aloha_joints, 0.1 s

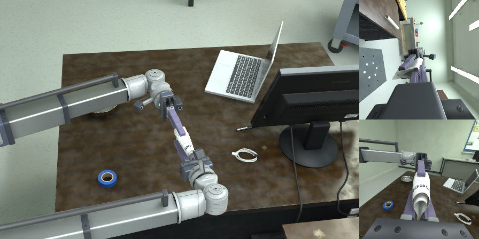R joints -8 189 189 80 -94 89, 771 166 284, -21 96 -17, 98 21 0, 11. L joints 19 142 167 90 -97 0, 771 168 323, 21 -98 0, 0 0 100, 2. Torso joints 550. Camera 591 -715 1260, 14 70 -70, 99 -15 5
[0.330, 0.142, 0.167, 1.569, -1.691, -0.003, 0.02, -0.137, 0.189, 0.189, 1.403, -1.647, 1.559, 0.14, 0.550]

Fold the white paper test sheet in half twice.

[0.330, 0.142, 0.167, 1.569, -1.691, -0.003, 0.00, -0.137, 0.189, 0.189, 1.402, -1.647, 1.560, 0.07, 0.550]
